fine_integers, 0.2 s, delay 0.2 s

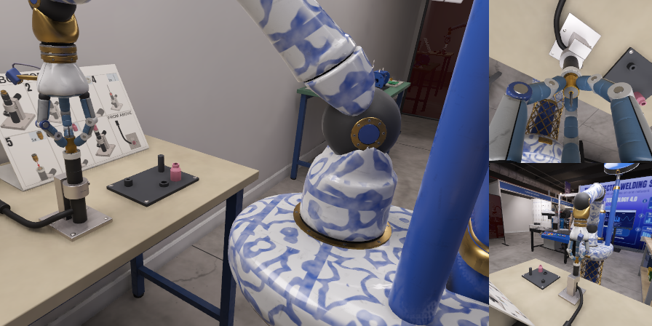R 586 100 199, 0 0 -100, -7 -100 0, 16, tips 0 -15 146, 14 9 146, -13 9 146. Camera -16 543 450, 40 -83 -38, -88 -46 7
58637,9997,19905,-31367,1058,-9,1562,0,-1499,14557,1365,885,14594,-1342,902,14604

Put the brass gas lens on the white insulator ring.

58666,10006,19884,-28560,12985,-11,88,0,-790,14242,185,555,14091,-425,229,14181
